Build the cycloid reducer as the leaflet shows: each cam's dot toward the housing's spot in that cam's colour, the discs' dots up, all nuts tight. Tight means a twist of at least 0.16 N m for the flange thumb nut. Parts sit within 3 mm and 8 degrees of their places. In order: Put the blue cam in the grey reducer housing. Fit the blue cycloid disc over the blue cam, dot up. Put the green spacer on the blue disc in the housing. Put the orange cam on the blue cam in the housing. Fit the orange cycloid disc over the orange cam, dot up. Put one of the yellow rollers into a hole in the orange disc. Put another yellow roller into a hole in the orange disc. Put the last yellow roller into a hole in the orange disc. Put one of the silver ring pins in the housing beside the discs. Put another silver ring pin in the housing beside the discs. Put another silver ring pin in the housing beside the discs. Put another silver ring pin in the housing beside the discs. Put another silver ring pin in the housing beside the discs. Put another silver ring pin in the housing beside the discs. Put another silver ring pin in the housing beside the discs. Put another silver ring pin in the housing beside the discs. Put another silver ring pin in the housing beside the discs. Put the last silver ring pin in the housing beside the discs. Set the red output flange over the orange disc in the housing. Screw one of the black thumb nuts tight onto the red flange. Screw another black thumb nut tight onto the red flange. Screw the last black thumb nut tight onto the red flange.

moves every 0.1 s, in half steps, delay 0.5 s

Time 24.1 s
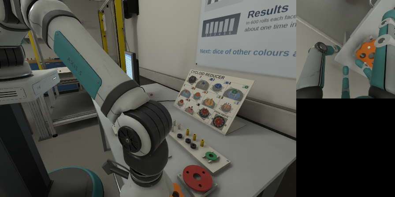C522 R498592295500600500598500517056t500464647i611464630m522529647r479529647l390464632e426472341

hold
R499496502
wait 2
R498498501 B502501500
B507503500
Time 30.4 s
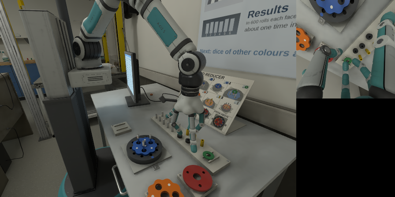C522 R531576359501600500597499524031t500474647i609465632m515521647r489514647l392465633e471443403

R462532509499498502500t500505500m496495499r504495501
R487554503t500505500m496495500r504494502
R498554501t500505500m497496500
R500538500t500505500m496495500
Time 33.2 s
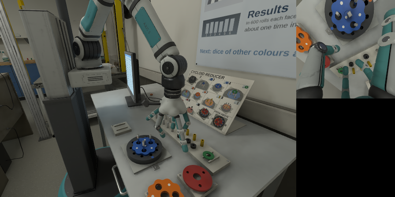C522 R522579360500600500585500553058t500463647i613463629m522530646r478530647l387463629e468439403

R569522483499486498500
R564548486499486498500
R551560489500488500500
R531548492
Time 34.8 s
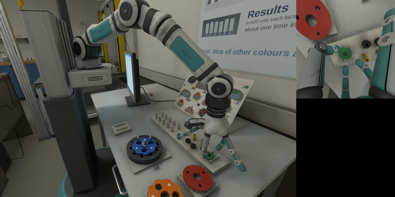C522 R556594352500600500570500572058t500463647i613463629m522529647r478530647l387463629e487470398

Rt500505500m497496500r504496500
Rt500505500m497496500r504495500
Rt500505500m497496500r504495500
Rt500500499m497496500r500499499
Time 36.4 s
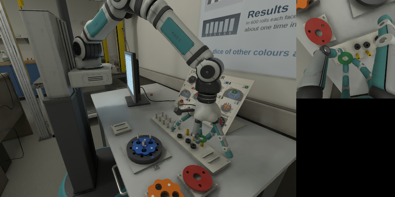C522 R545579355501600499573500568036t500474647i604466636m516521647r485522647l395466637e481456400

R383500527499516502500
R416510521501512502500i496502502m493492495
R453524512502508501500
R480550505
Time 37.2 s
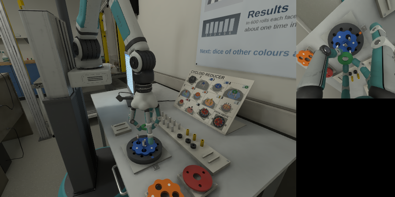C522 R494575366501600500588499547036t500474646i591470644m515520646r485521647l400467640e454428407

R498504501
hold
hold
R499504502
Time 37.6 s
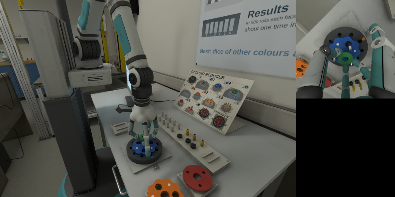C522 R493589366500600500589500546036t500474646i590471645m515520646r485521647l400467640e459435400

R499510502
R498512501
R498510499
hold
R499500502
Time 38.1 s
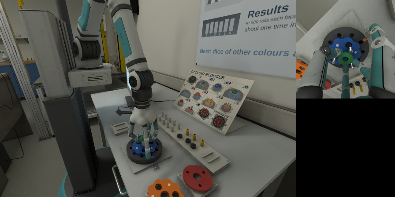C522 R493590366500600500589500546036t500474646i590471645m515520646r485521647l400467640e460436399

hold
hold
R500504500
R500508500t500510496i499500500m495494497r506491496
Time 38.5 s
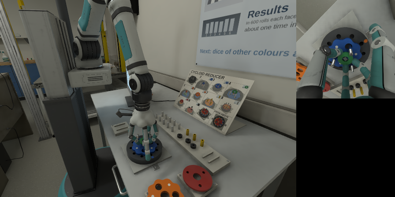C522 R492593366500600500589500546036t500474646i590471645m515520646r485521647l400467640e462438398

R498510499t500503499m498498499r502497499
R498508501t500499500i501500500m500501500r500501500
R498504501i501500500
Rm500501500r499501500
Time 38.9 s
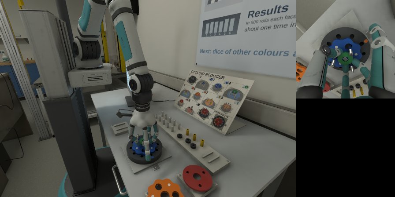C522 R493593366500600500589500546036t500474646i590471645m515520646r485521647l400467640e462439397

R499500502t500500499m501501500r499501500
Rt500497500m502502500r498503500
R499492502t500493500i507497496m504505500r495507500l496499497
R500482500t500494500i513496492r494508500l492497493
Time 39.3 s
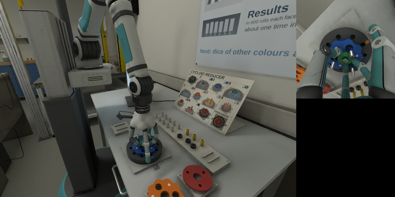C522 R493595366500600500589500546038t500472647i590471645m516521646r484522647l400467640e463440397

R499466502t500497500i513496492r497504500
R499452504i513496491r499501500l494498495
R502436509i511496492r501499500l494498495
R505426520i509497493l495499496
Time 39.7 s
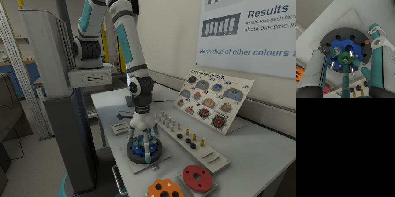C522 R493595366500600500589500546040t500471647i590471645m517523646r484522647l400467640e463440397

R512424539l490497491
R519430559t500502500i503499497m499499500r501498500l492498493
R530436583t500505500m497496500r503496500
R536438603t500504499m498498499r502497499
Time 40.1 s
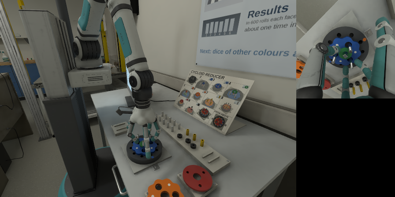C522 R493588366500600500589500546053t500466647i603467637m520527646r479529647l397466638e460435400

R539442616t500501500m499500500r501499500
R541448623502498501500t500501500m500501500r500499500
R545454626502496499500t500505498i501500499m498497499r502496499l499500499
R546460628502494499500t500501500i502499498m500499500r500499500l498499498
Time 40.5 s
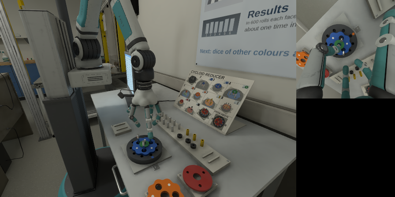C522 R496573375500600500589500546052t500466647i612464630m520527646r480528647l391465633e453425412

R545468632502494501500t500501500r501499500
R547476635502494501500t500504499i501499499m498497499r503497499l499500499
R547484635502492499500t500499500i502499498m501501500r500501500l498499498
R545490634502492499500m500500501r500501501
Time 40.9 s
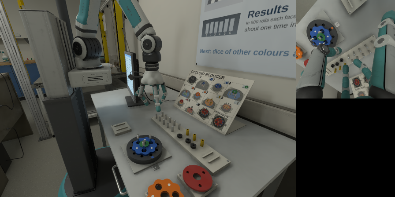C522 R504560399500600499588501547046t500470647i611464631m518525646r482525646l389464631e447418428

R545494634504492499500t500497501l497499497
R542496636504492499500l499500498
R540498637502492499500i501500499
R535500640502492501500l498499498
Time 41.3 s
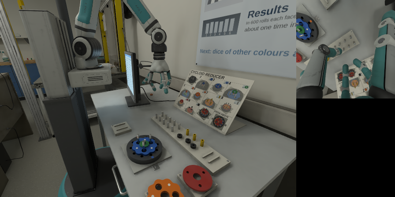C522 R514553428500600499586501550041t500472646i611464631m517524646r483523646l389464631e445416439

R527508640502492501500
R520514640502494499500i502500498l496499496
R512522640502494499500l499500499
R504528638502494499500i503499497
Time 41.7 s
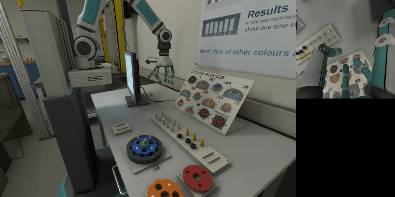C522 R524551458500600499583500556043t500471646i612463630m517524647r483524647l388464630e450418448

R496536638
R487542633504496501500
R477552624
R467558615
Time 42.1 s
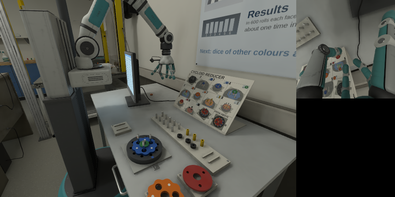C522 R530552489500600499580501560043t500471646i611464631m517524647r483524647l387463629e458423460

R453566597502500499500
R442570578
R437570556
R438568539
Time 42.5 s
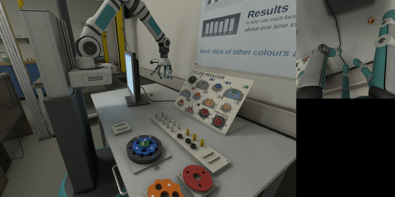C522 R529560520500600499578501563043t500471646i612464630m517524647r483524647l387464629e464432476

R444560524
R453552514
R467544508
R479536503
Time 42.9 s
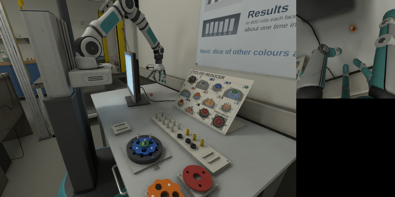C522 R519574542500600499578501563043t500471646i612464630m517524647r483524647l388464629e465442490

R489526501
R496514499
R499506498
hold
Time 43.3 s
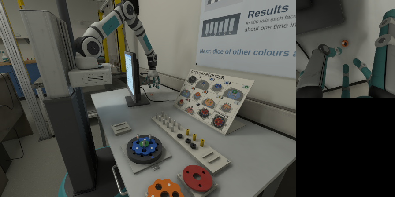C522 R507588549500600499578500563043t500471646i612464630m517524647r483524647l388464629e463448498

hold
hold
hold
hold
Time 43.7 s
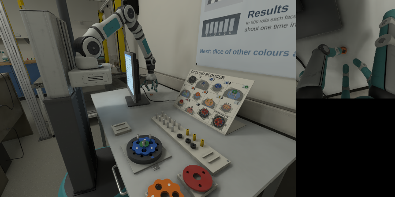C522 R504594550500600500578500563043t500471646i612464630m517524647r483524647l388464629e464451501

R499496496
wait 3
R499508489
R496518482
R497534487
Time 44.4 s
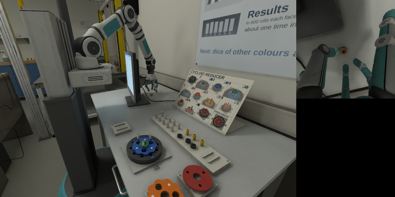C522 R504594549500600500578500563043t500471646i612464630m517524647r483524647l388464629e464451500

R499544496t500501501i501500499m499498500r501497500
R498538499t500504501m497496500r503495500
R498522499t500505500r503495499
Rt500506500m497495500r504495500
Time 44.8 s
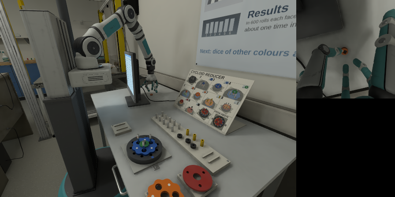C522 R504597547500600500578500563043t500471646i612464630m517524647r483524647l388464629e465452500

R499500498t500506500m496495500r504495500
Rt500505500r503496500
Rt500506500m496495500r504495500
Rt500506499m496495499r504495499
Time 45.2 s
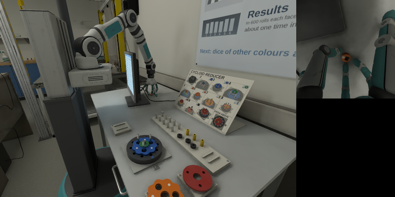C522 R504604547500600500578500563037t500473647i611464631m516522647r484521647l388464629e467457503

R499492498t500501499m499499499r501499499
R499484498t500509495i501500499m495493495r505493495l502501502
R507466498t500517490i498500502m491488491r509487491l506502505
R516450496t500522486i495501504m488484488r512484488
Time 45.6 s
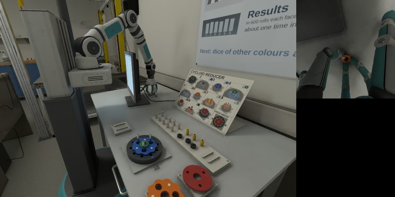C522 R504605547500600500578500563025t500480647i611464631m512517647r488516647l388464629e467457503

R533440492i493502506m489485490l506502505
R551432487t500520487i493502505m489485490l506502505
R565426474i494502505l506502505
R570422457i495502504r511484489l506502504
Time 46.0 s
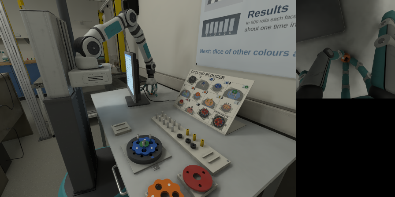C522 R504603547500600500578500563021t500481647i611464631m511515647r489515647l388464630e466456502

R566422433i494502504l506502504
R559426412t500519488i498501502l506502504
R549434395l507502504
R541442387i499500500
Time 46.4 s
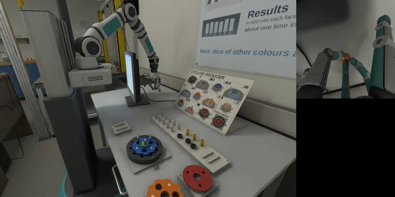C522 R513589545500600500578500563020t500483646i603466637m511515646r490515646l395466636e466450497

R531448378
R524452374l503501502
R516456372i497501502l503501502
R511460368i495502502m488485489l503501501
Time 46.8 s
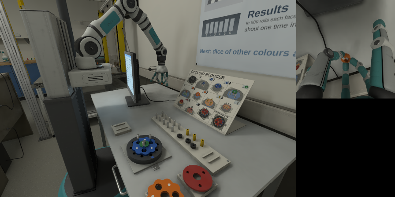C522 R527573529500600501578500563020t500483646i598468641m511515646r490515646l402468641e468441485

R503464366l501500500
R492470367
R480478368498512499500i497501502l501500500
R469484367498526499500
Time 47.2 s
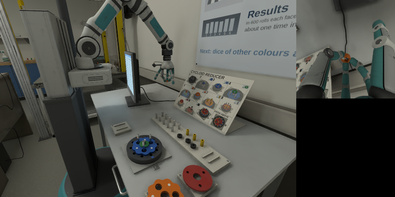C522 R534562503500600501578499563020t500483646i597468641m511515646r490515646l407470644e467431470

R458490371498550501500
R449496374498574501500
R446502384498588499500
R448504393498596499500
